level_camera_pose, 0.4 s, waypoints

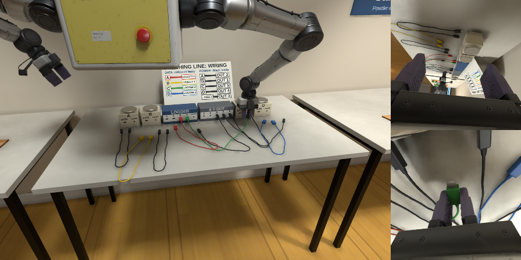R 255 475 1045, 0 100 0, 99 0 12, 17. L -575 240 941, 46 88 7, -15 0 99, 94. Base. Camera 1270, -1 47 88, 100 2 0
R564619511500600500599500512017 L356560485546588507485500599094 B500500500

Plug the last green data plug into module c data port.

R562622520500600500599500516000
